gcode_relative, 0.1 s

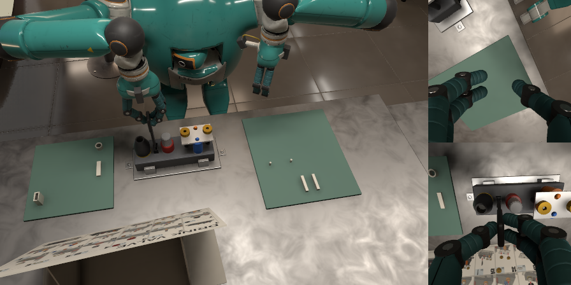R 452 -157 192, 2 2 -100, -3 100 2, 3, tips 0 -9 146, 12 11 146, -12 10 147. L 387 151 196, 0 0 -100, -86 52 0, 30, tips 0 24 145, 12 -23 146, -12 -23 147. Base. Camera 979 -81 821, -56 9 -82, 16 99 1

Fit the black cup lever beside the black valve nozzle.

T1 G91 G1 X0.1 Y0.2 Z-1.7 A0.0 B0.0 C0.0 S0.0
